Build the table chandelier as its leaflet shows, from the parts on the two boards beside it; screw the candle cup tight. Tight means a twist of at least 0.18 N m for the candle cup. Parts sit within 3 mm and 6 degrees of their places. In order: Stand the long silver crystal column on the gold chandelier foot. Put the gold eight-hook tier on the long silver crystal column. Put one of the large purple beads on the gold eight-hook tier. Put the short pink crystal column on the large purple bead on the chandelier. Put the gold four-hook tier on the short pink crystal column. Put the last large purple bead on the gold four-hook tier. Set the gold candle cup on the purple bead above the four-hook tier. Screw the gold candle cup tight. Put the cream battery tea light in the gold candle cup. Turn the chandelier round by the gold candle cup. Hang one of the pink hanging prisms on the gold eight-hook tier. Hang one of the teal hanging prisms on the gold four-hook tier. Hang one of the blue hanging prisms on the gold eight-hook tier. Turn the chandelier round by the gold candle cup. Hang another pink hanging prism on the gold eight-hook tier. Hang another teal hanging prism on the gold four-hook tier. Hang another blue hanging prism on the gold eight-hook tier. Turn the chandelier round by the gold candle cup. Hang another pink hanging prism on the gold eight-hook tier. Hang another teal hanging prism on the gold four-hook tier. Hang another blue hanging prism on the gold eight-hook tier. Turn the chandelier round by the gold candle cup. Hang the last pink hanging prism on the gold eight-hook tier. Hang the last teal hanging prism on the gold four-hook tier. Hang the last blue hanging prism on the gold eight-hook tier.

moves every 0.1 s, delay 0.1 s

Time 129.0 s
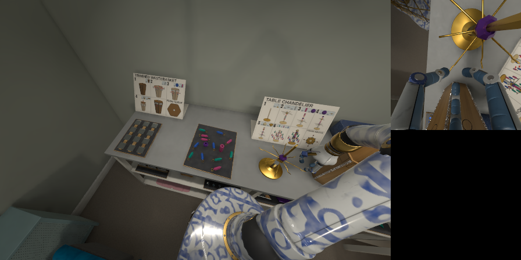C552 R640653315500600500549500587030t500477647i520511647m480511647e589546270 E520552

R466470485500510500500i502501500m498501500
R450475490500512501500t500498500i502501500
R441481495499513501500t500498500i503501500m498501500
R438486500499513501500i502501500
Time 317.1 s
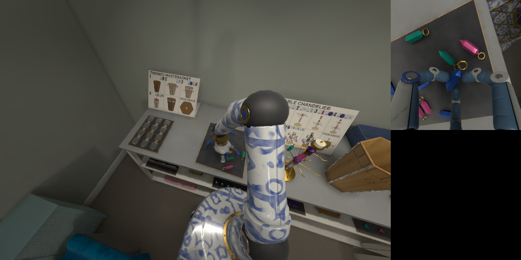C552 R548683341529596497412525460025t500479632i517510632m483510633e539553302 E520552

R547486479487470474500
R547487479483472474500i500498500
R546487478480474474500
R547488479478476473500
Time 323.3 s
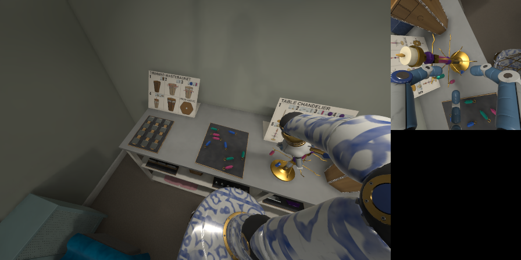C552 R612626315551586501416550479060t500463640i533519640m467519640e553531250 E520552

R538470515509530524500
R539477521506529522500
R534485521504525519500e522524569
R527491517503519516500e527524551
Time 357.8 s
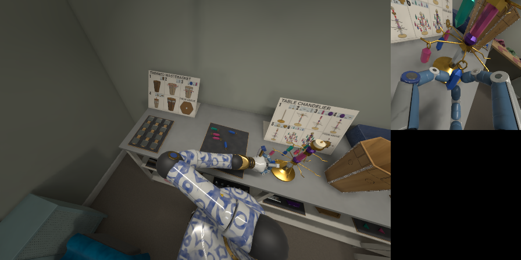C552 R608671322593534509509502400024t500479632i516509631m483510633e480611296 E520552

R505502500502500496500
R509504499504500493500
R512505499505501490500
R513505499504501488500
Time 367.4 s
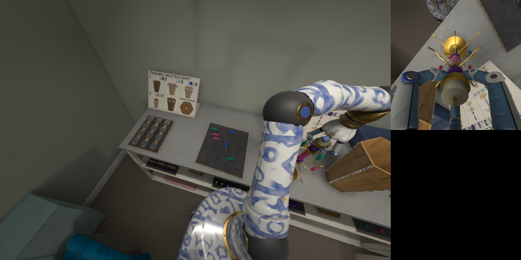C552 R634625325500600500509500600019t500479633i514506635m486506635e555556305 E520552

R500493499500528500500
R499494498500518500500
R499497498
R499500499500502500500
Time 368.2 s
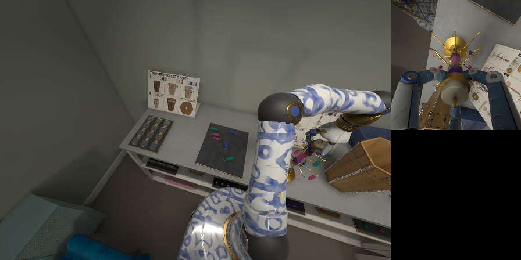C552 R634629325500600500546500589019t500479633i514506635m486506635e555560309 E520552

R499505498t500502501i496499497m504499497
R500503499t500490507i509508505m490509505
Rt500482509i519514508m480515508
Rt500483506i521516508m478515508
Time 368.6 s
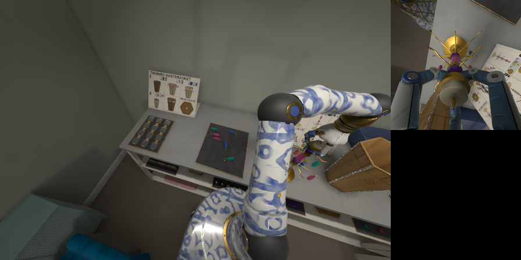C552 R635631325500600500546500589026t500475637i517508636m484509636e555560310 E520552

Ri515510504m485509504
Rt500496501i506504501m494503501
Rt500498501
Rt500500499
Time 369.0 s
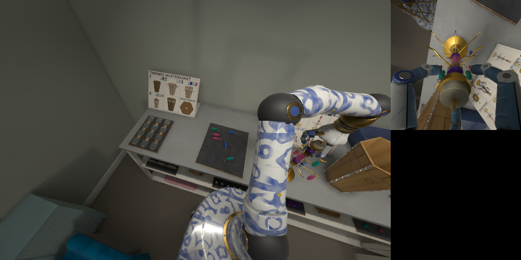C552 R634631325500600500546500589063t500461642i535520642m466520642e555560310 E520552

R499499500t500500499
R499495500t500499500
R500489499e498499499
R500478500e499497497
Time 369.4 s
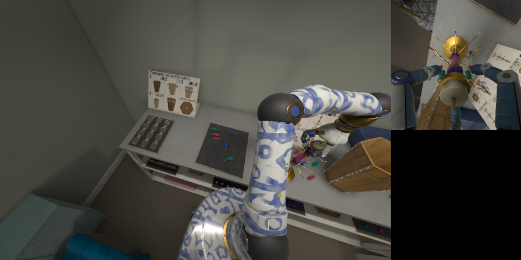C552 R634630325500600500546500589064t500461642i535520642m466520642e555560310 E520552

R500468500e500493493
R499462500500500500500e501490491
R497460502t500502498i499499498m501499498e500490491
R483468512500499500500t500504499i496497499m504498499e490492493
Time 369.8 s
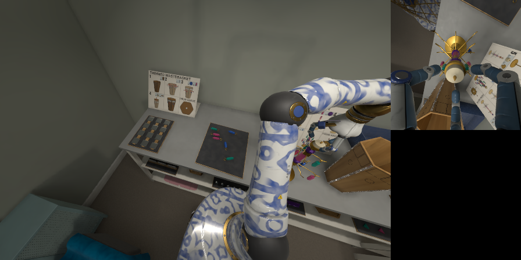C552 R634615325501600500546500589064t500460642i535520642m466520642e555557307 E520552

R469483521500498500500t500502498i498499498m501499498e478495496
R460506527500497500500t500501500i498499500m502499500e470501501
R460525528500497501500t500504499i495497498m505497498e468506505
R460534529500498501500t500502497i499499497m501500497e468510507
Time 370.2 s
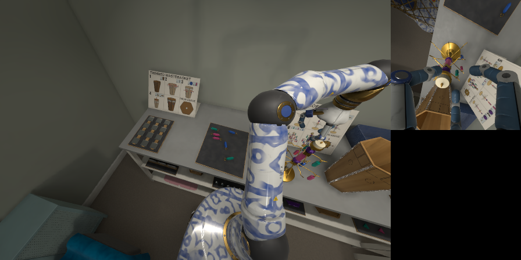C552 R621612334501600500543500590058t500463640i532518640m468518640e546555305 E520552

R460535528500498500500t500501500i499499499m501500499e469512507
R459535528500497500500t500498499i502501498m498501498e471513506
R460535528500497500500t500502496i499500495m501499495e473514505
R460535528500497500500t500503497i499500499m501499499e474515505
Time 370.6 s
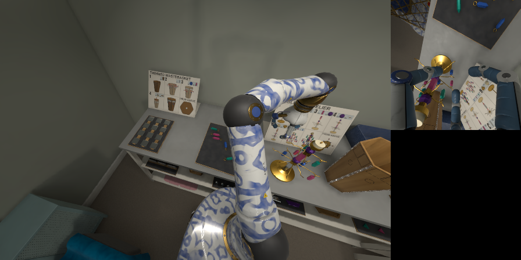C552 R603628346501600499539500592055t500464639i530517638m470518638e532560308 E520552

R460535527501497501500t500504498i495497498m505497498e476516505
R459535528501497501500t500501498i498499497m502499497e477517505
R461534528t500501499i499499499m501500499e479519505
R460535528501498500500t500501500i498499498m502499498e480520505
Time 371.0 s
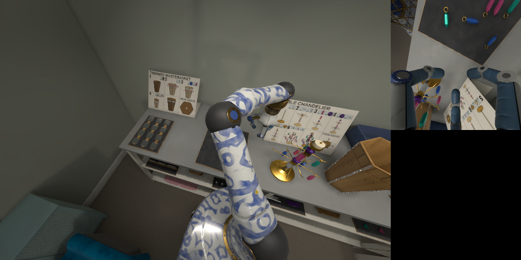C552 R585644359501600499536500593046t500468635i527515634m473515634e521568311 E520552

R460535528501497500500t500502498e482521505
R460535528501497500500t500503498e484521505
R460535528501497500500t500502497i498499498m502499498e486522505
R460535528501497501500t500500499i498499499m502499499e487524505
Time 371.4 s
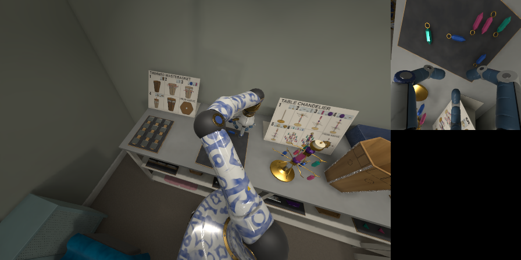C552 R567659371501600499532500595043t500470633i525515633m475515633e513578313 E520552

R460535528501497501500t500502500i498498500m502499500e489526506
R461534527501497500500i500500501m500500501e491526506
R462533526501497500500t500504499i498499499m502499499e493527506
R467528523t500502500i498499500m502499500
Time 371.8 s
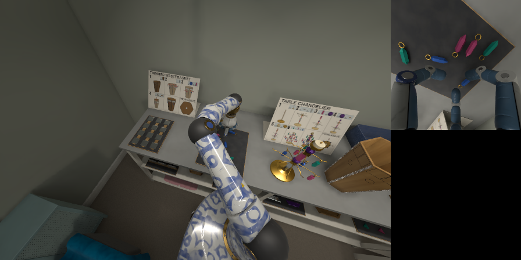C552 R550675382501600499528500596039t500472633i524513633m476514633e508589316 E520552

R475522518501498501500t500501499i498499499m502499499
R485513511t500502499i496497498m504497498
R493506506t500500501i499500500m501499500
R497502503t500502500i497498499m503498499
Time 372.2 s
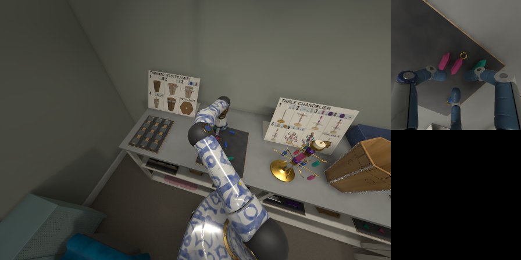C552 R540683389501600499526500597033t500474632i521512631m479512631e508597318 E520552

Rt500500501i502501502m498501502
hold
Ri502501501m498501501
hold
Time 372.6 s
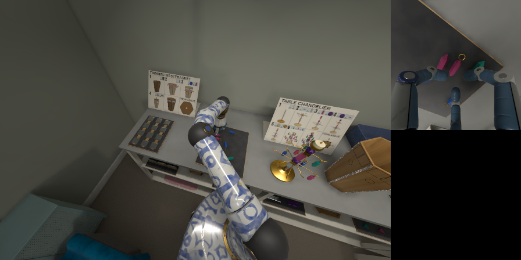C552 R540683389500600500526500597034t500475633i522512633m478512633e508598318 E520552

hold
hold
hold
R501499500
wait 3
R501500499e503495501
Re511482501
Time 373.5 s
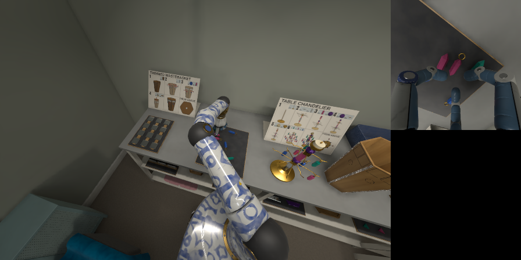C552 R540683389500600500526500597034t500475633i522512633m478512633e508598318 E520552

Re518475502
Re521475502
Re524477503
Re525479502
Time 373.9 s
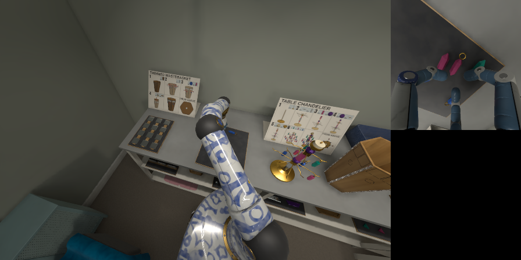C552 R540683389500600500526500597034t500475633i522512633m478512633e515589319 E520552

Re525483503
R500500500e526485502
Re527487502
Re520492502
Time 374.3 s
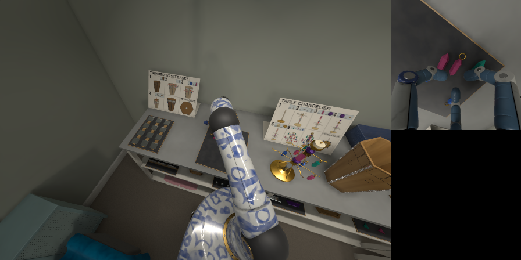C552 R540683389501600500526500597034t500475633i522512633m478512633e525581320 E520552

hold
hold
hold
R500505500
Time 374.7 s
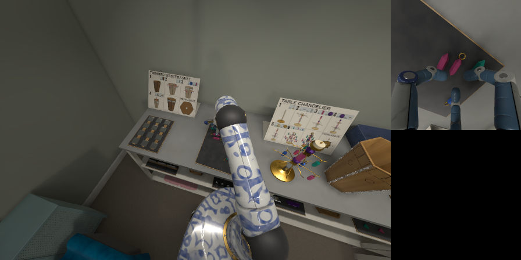C552 R540683389501600500526500597034t500475633i522512633m478512633e530579320 E520552

R499512500
R499520500
R499524500500500501500
R499522500
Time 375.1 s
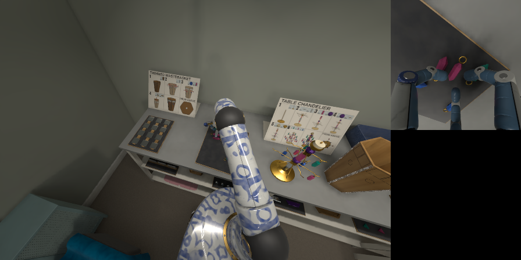C552 R540690389500600500526500597034t500475633i522512633m478512633e530582322 E520552

R500516500
R500512499
R500512500t500500504i498499500m502499500
Rt500501504i496498500m504498500
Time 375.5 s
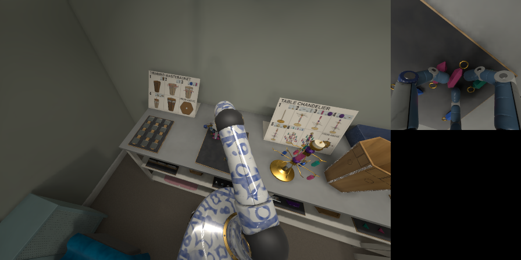C552 R539694390499600499526501597032t500478628i522512633m478512633e531586324 E520552

Ri496498500m504498500
Ri496498500m504498500
Rt500500505i496498500m504498500
Ri496498500m504498500
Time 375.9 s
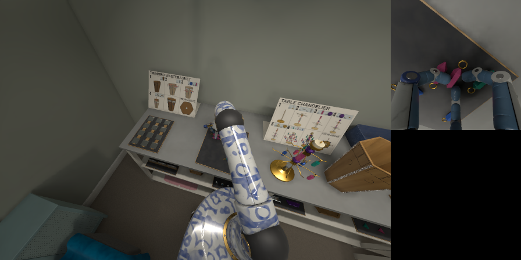C552 R539694390499600499526502597024t500481628i518510633m482510633e531586324 E520552

Rt500500505i497498500m503498500
Rt500495505i500499500m500499500
Rt500497503i498498498m502498498
Rt500499503i496497497m504497497
Rt500499503
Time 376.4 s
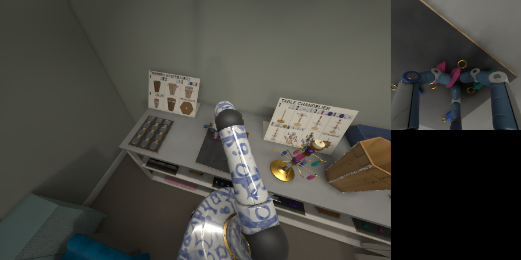C552 R539694390499600499526501597019t500482628i515509632m485509632e531587324 E520552

hold
Rt500500503i498498499m502498499
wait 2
R500505500t500499504
R501498499501499499500i500499500m500499500
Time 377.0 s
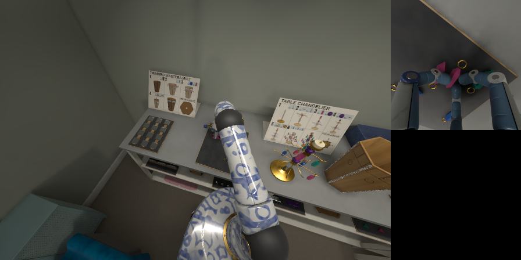C552 R539694390499600499526501597015t500482628i512508630m488508631e531586324 E520552

R506487496498493498500
R513476492494485496500t500500502i500499501m500499501
R521478487490475495500
R499501500500501500500t500502501i502501502m498501502
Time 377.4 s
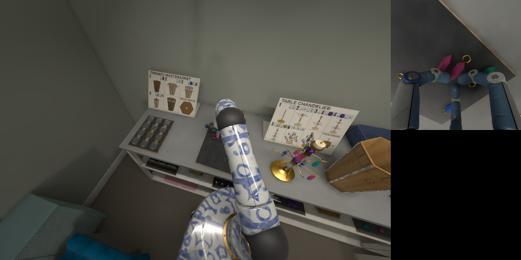C552 R542688388503600495515505599014t500481631i511507631m489507631e532583322 E520552

Rt500502500i500500501m499500500
Ri499500500m501500500
Rt500501499
R501500500t500501500i499500499
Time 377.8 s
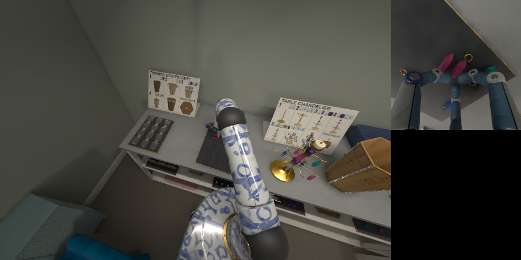C552 R542689388503600495515505599013t500484632i512507632m488507632e532583323 E520552

Rt500499501i503502501m497502501
R500498500t500498501i505502501m495502501
R500496500t500499501i503501501m497502501
R499492500t500495500i506503500m494503500
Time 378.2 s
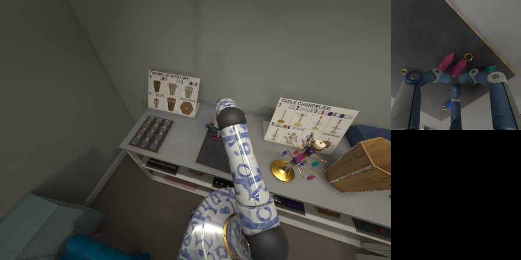C552 R542688388503600495515505599017t500483632i514508632m486508632e532583323 E520552

R497489500501501500500t500499500i501501500m499501500
R490491500501503500500t500494500i505503500m495503500
R481496500501505501500t500498500i503502500m497501500
R475500501501506501500t500494500i506503500m494503500
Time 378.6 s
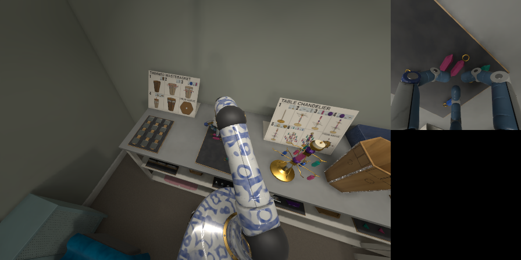C552 R539685388502600496519504598026t500479632i518510632m482510632e531581321 E520552

R474501500502507501500t500497500i503502500m497502500
R474502500502508501500t500495500i504503500m496503500
R473501500502508501500t500499500i501501500m499501500
R474501501502507501500t500495500i505503500m495503500
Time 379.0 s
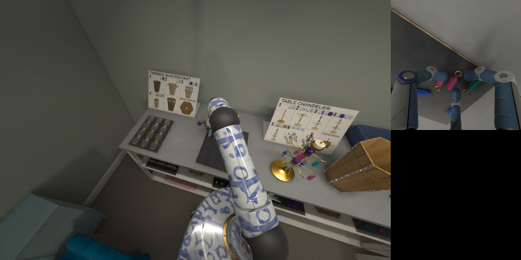C552 R527685388501600498529501596036t500474632i522513632m478513632e525581320 E520552

R477501500502506500500t500497501i501500500m499500500
R483501500501504500500t500495501i505503501m495503501
R490501500500503501500t500493505i508505507m492505507
Rt500488511i512507513m490506511
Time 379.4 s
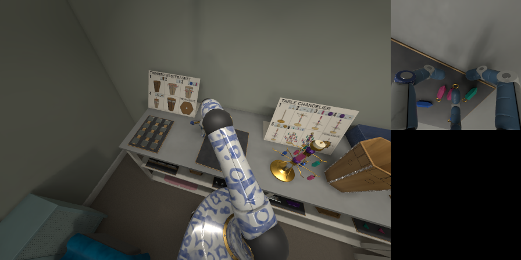C552 R518686388500600500537500593044t500469633i526515633m474515633e520581318 E520552

R500500500t500485512i513507511m485508512
Rt500485508i514508507m486508508
Rt500490503
hold
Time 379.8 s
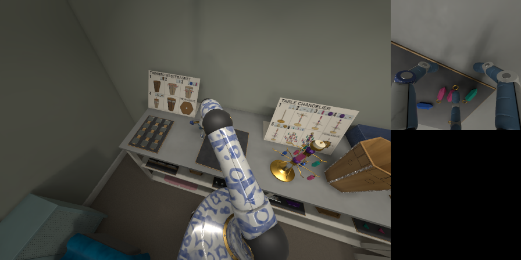C552 R518686388500600500538500593081t500452646i542524646m458524646e520582318 E520552

hold
Rt500498500
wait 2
R500502500
R500506499t500499500
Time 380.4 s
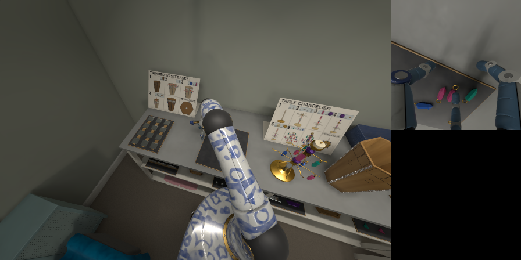C552 R518686388500600500538500593089t500448646i546526646m455526647e520582318 E520552

R500510499
R500511499
R500510499
R500509499
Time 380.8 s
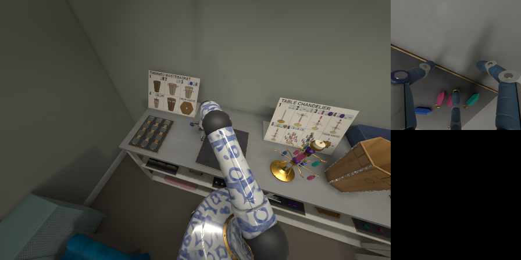C552 R518690388500600500538500593089t500447646i546526646m455526647e520584319 E520552

R496506501
R492502503
R489500503
R489500502
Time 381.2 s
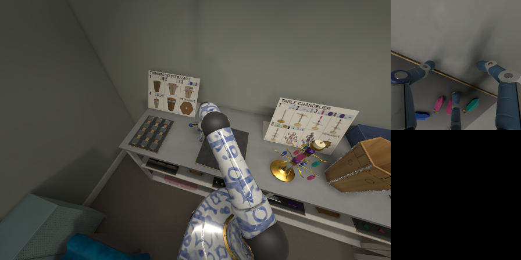C552 R516692389500600500538500593090t500447646i546526646m455526647e519586320 E520552

R489500502
R489500503
R489499503
R489499503
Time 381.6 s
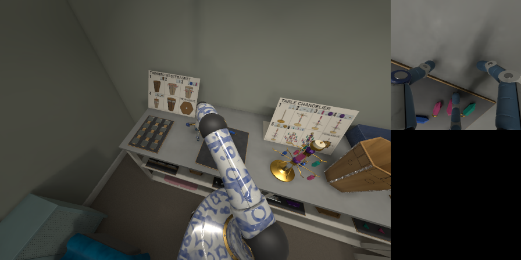C552 R511692390500600500538500593090t500447646i546526646m454527647e517588320 E520552

R493497502
R497492501501500500500
R501485500
R502479499e498488494
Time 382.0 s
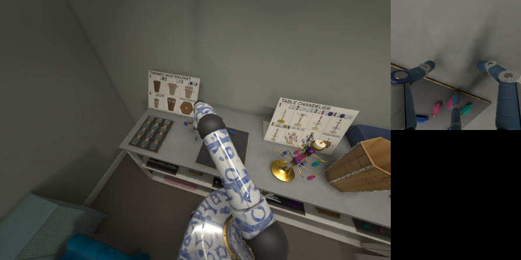C552 R508690390500600501538499593090t500447646i546526646m454526647e516588319 E520552

R502480500
R502486499
R502492500
R501497500
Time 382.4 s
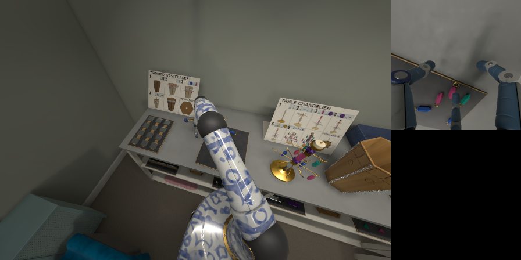C552 R509682390500600501538499593090t500447646i546526646m454526647e516583317 E520552

hold
hold
hold
R501500499500495500500t500501500
R503500498500489500500t500503500i497498500m502499500
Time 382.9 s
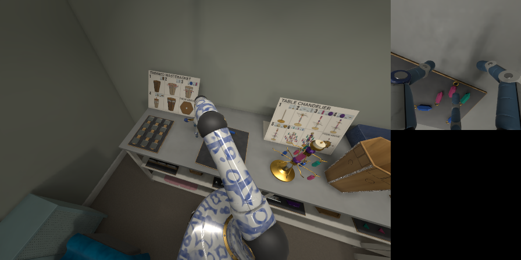C552 R509682390500600501537499593090t500447646i546526646m454526647e516583317 E520552

R506499498500481500500i496498500m503498500
R509499497500472500500t500503500i495497500m504498500
R511500496499466500500t500504500m503498500
R512500495499462499500t500503500m503498500
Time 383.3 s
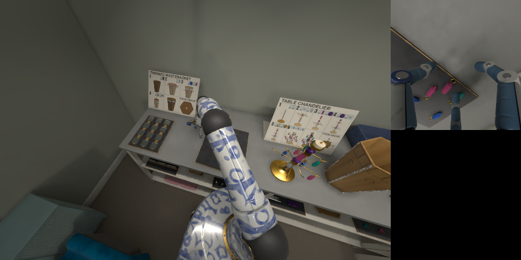C552 R512682389500600501503499600083t500450646i542524646m457525647e519581317 E520552

R512500495500460499500t500504500i496498500m504498500
R512500495500460500500t500504500i496498499m504498500
R513500496500460500500t500505498i496497497m504498497
R513500496499460500500t500507495i495497494m504497496
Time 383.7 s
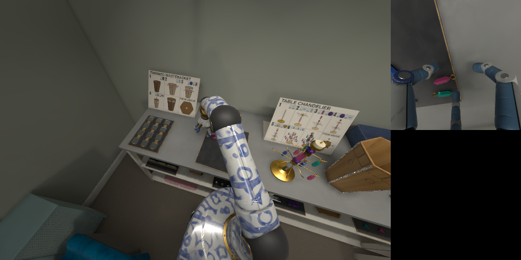C552 R517682387500600501446499584073t500455646i538522646m461523647e525577318 E520552

R512500495499460500500t500506494i496497494m505497494
R512500495500460500500t500505494i496498494m504497494e513494500
R512500495500460500500t500505494i496498494m504498494
R512500495500460500500t500505493i496498494m504498494
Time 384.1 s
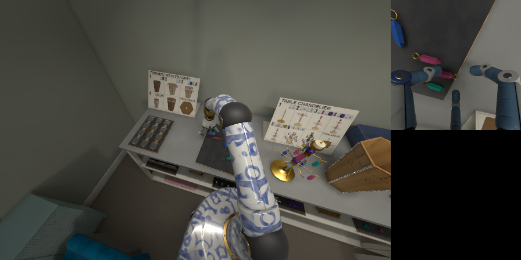C552 R523682385500600500407500537059t500463639i532518639m467519640e532574318 E520552

R512500495500460500500t500507494i496498495m504498494
R512500495499460500500t500507496i496497497m504498495
R512500495499460500500t500506499i496497499m504498498
R512500495500460500500t500505500i496498500m504498499
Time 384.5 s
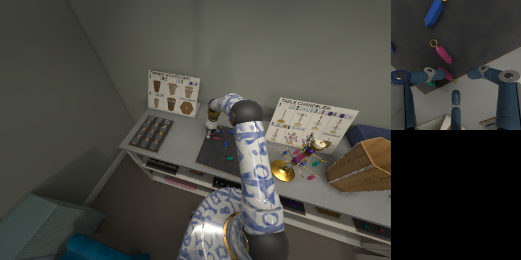C552 R528682383500600500403500477046t500471633i527515633m472516633e540572318 E520552

R512500495500460500500i496498500m504497500
R513500496500460500500t500498500m504497500
R513500496500461500500t500500499m503498500
R511499496500463500500t500503499i498499499m501499499
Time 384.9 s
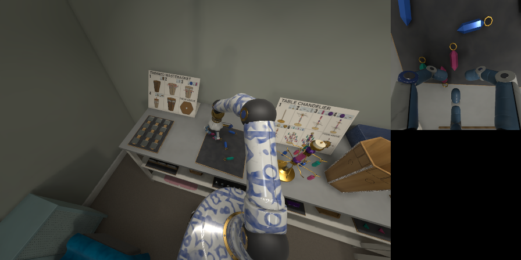C552 R534683381500600500433500425037t500473633i523513633m477513633e548571318 E520552

R509500496500468500500m501500499e512498498
R508500496500475500500t500499500e509498499
R505500498500485500500t500499500i498499499m503499499e506499499
R503500499500492500500t500499501i500500501m500500501
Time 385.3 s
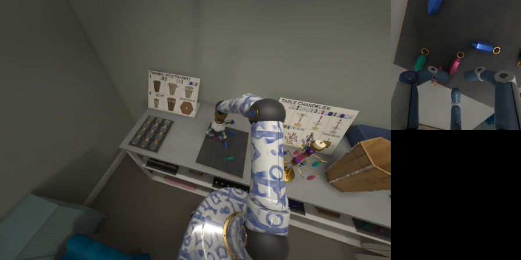C552 R538683380500600500471500404034t500475632i522512632m478513632e554571318 E520552

Rm500500501
hold
hold
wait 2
R500505500
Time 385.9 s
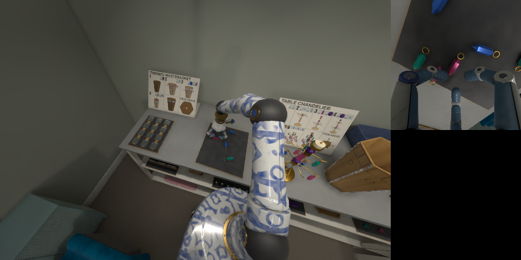C552 R538683380500600500476500403034t500475633i522513633m479513633e555571317 E520552

R500512500
R500520501
R500525502
R500523501
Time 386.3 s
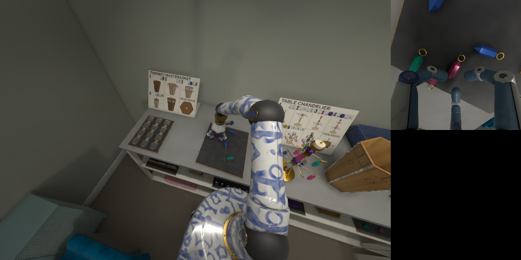C552 R538688380500600500475500403034t500475633i522513633m479513633e555574319 E520552

R500517500
R500510500
R500505500
hold
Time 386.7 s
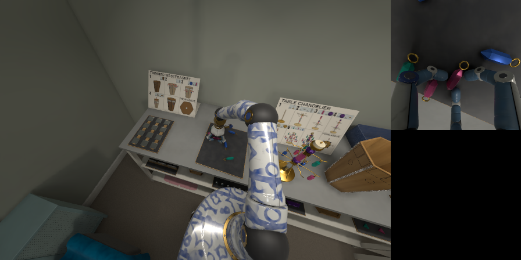C552 R538696380500600500476500403034t500475633i522513633m479513633e555579322 E520552

hold
R500501500t500503500i497499500m502498500
Rt500505500i495497500m504497500
hold
Rt500504500i496497500m504498500
